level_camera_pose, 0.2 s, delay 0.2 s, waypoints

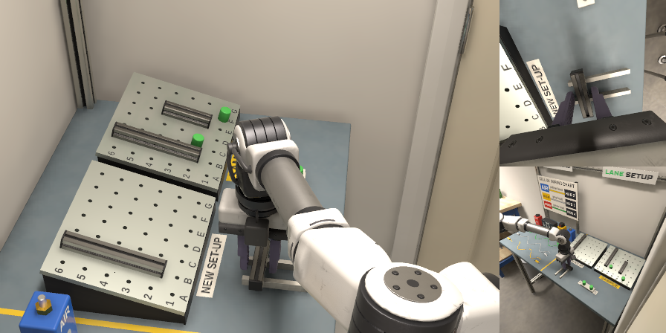R 21 852 790, 0 100 0, 99 0 -15, 32. Camera 882, 1 64 76, 100 -1 0
R505713448500600500599500485032

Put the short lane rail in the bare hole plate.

R505713448500600500599500485000
